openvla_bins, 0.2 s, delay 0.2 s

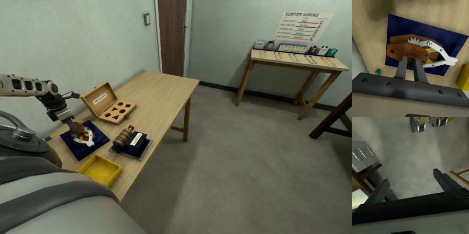R 392 79 23, 0 75 66, -82 -38 42, 110. L -495 50 652, 0 75 66, 77 42 -48, 18. Base. Head 34 42. Camera 541, 0 -75 -66

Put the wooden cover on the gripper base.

128 128 128 128 128 128 255 128 128 128 128 128 128 1 128 128 128 128 128
